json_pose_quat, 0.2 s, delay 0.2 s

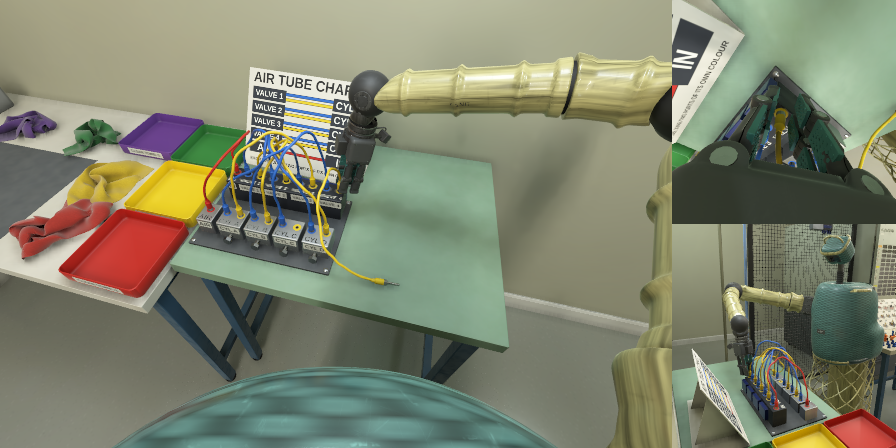R 722 -18 924, -4 16 -99, -98 -19 0, 23. Camera 128 1 1450, 65 1 -76, 2 -100 0
{"arm": {"position": [0.722, -0.018, 0.924], "rotation": [0.052, -0.770, 0.633, 0.066], "gripper": 0.023}}

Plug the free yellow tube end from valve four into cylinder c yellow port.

{"arm": {"position": [0.723, -0.023, 0.933], "rotation": [0.056, -0.770, 0.632, 0.069], "gripper": 0.029}}
